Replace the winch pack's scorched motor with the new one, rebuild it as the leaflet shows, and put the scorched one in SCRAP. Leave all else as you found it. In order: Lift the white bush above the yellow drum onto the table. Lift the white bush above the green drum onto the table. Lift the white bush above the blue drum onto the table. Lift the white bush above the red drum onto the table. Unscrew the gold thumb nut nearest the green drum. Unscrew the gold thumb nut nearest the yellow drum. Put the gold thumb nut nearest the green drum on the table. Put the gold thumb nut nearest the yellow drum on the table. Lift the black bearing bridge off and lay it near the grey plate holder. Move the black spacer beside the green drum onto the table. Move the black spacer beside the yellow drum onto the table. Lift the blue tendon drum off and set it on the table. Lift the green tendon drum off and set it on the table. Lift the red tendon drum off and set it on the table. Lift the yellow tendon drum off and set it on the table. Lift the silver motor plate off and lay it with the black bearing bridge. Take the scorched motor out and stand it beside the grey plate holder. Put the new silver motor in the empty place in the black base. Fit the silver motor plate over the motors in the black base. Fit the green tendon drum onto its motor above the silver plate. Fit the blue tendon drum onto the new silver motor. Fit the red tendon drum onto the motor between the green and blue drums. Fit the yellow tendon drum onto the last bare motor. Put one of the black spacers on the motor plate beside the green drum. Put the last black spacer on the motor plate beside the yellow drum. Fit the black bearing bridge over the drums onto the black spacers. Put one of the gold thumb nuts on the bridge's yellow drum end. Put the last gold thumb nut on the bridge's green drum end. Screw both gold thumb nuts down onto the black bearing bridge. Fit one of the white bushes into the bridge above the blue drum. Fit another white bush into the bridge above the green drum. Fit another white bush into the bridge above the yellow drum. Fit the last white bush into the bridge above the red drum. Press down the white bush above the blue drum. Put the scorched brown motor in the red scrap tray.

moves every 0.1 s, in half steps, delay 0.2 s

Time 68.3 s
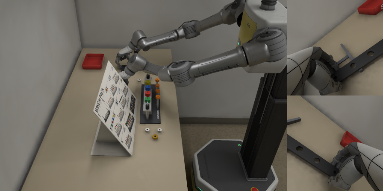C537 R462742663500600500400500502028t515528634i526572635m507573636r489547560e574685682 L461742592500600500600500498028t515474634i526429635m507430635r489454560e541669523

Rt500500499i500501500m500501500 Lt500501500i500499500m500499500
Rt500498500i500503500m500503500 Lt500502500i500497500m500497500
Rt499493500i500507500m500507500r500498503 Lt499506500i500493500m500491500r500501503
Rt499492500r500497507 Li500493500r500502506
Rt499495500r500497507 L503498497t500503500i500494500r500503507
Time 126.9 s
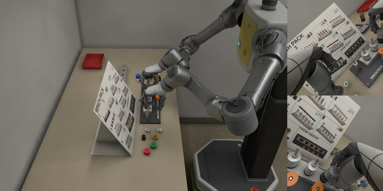C537 R503725576490600501402490516024t515530634i526570635m507570636r489546560e568699651 L508710514500600500596500472052t513483634i526415636m507415635r489457571e578653429

R499500502499500490500t501521494
R492500502499500482500t501521494
R492502502500500485500t501521494
R498502501t501521494
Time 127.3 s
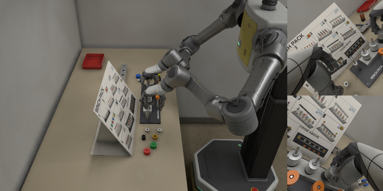C537 R503726576493600500402494516024t515530634i526570635m507570636r489546560e568699651 L508710514500600500596500472052t513483634i526415636m507415635r489457571e578653429

R501498502t501521494
Rt501521494
Rt501521494
Rt501521494
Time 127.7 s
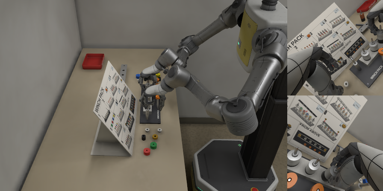C537 R502727576500600500401500516024t515530634i526570635m507570636r489546560e566698649 L508710514500600500596500472052t513483634i526415636m507415635r489457571e578653429

R502498501t501521494
R502504501t501521494
R502512501t501521494
R501514502t501521494
R501514502t501518495i499491498m499491497
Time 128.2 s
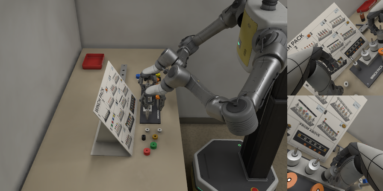C537 R502727576500600500401500516024t515530634i526570635m507570636r489546560e567698649 L508710514500600500596500472052t513483634i526415636m507415635r489457571e578653429

R502510501t500508498i499496499m500496499
R503504503t500499500i499500500m501500500
Ri500501500m500501500e495494504
hold
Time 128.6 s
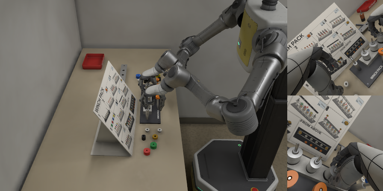C537 R502731576500600500401500516024t515530634i526570636m507570636r489546560e568699649 L508710514500600500596500472052t513483634i526415636m507415635r489457571e578653429

Rt500500499i500501500m500501500
Rt500498500i500502500m500502500
Rt499495500i500506500m500507500r500499502
Rt499493500i500507499m500508499r500499506
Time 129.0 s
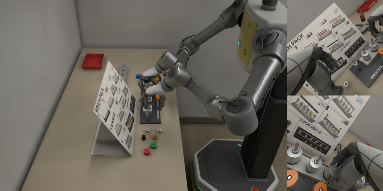C537 R502731576500600500401500516028t515528634i526572636m507572636r489546560e567699650 L508710514500600500596500472052t513483634i526415636m507415635r489457571e578653430

Rt499496500m500506499r500497507
Ri500502500r500498507
Rt500501500r500499505 L501498504
R502490501 L493490519
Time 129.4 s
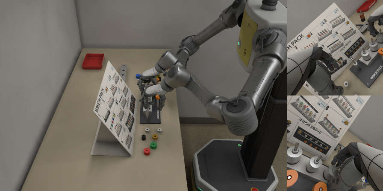C537 R502731577500600500401500516041t514521634i526579635m507579635r489544566e567699650 L508710514500600500596500472052t513483634i526415636m507415635r489457571e578653430

R502478501r500500502 L480480539500496500500
R501460502 L468472561500494500500e437506549
R501444502t500499500i500501500m500501500 L456464579500492500500
R500428506t499495500i500505500m500504500 L451460585500492500500
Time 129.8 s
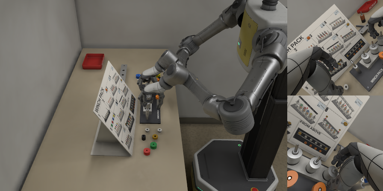C537 R502729576500600500401500516041t514522634i526579636m507580635r489543571e567698650 L505709517500600500596500473052t513483634i526415636m507415635r489457571e574654433

R499420511m500505500e471468502 L452458586500492500500
R486440537500498500500i500504500 L454458586498492501500
R472472568500496500500 L454458586499492502500
R464494585499496498500 L452460588501492502500
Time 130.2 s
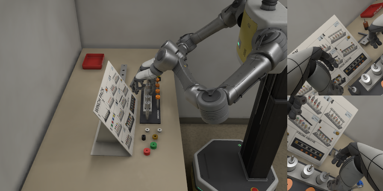C537 R501715577500600500401500516048t513519634i526583636m507583635r489543571e562694649 L495701535501600500598499479052t513483634i526415636m507415635r489457571e557655448

R463498588500496500500 L452460588501492502500e445484591
R464498587500496500500 L453460584501492502500e449476591
R464498587500496500500 L453460584501492502500e455476596
R464498585501496502500 L453460584501492502500e461476598
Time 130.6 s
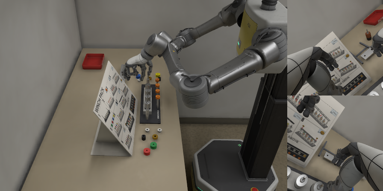C537 R494711594500600500401500513051t513517634i526584636m507585635r489543571e564689662 L484693554501600500599499485052t513483634i526415636m507415635r489457571e544652468

R464498585501496502500 L453460582501492502500
R464504585 L453472582501492502500
R465514583498498501500 L454488580501492502500
R467526580498496501500e519484538 L462528565
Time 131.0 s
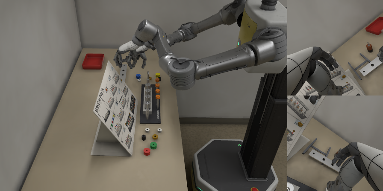C537 R485711613500600501400500510051t513517634i526584636m507585635r489543571e568685674 L473684572501600500600499492052t513483634i526415636m507415635r489457571e535646489

R467532576501496502500 L472568547501496504500
R467536574501496502500 L480592531501496504500
R467538574 L485600521e512550542
R467538576501498502500 L490604515501498504500e514548535
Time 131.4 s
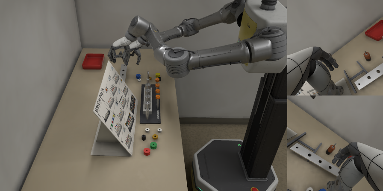C537 R477717631501600500400501507051t513517634i526584636m507585635r489543571e572681683 L464690588502600500600498496052t513483634i526415636m507415635r489457571e533647508

R469538573501496502500 L494604510e518552532
R467536574501496502500 L499608502e519556530
R467536574501496502500 L501608498
R474530562 L503592495
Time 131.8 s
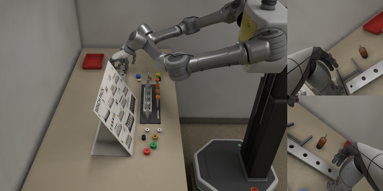C537 R469726648501600500400501504051t513517634i526584636m507585635r489543571e574680687 L461712592501600500600499498052t513483634i526415636m507415635r489457571e536657516

R482522545 L502572493
R490512524 L505542495
hold
hold
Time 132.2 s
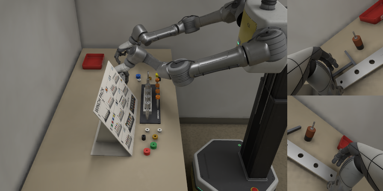C537 R463733662501600500400501502051t513517634i526584636m507585635r489543571e574678687 L461732593500600500600500498052t513483634i526415636m507415635r489457571e540668520

hold
hold
hold
L501498496
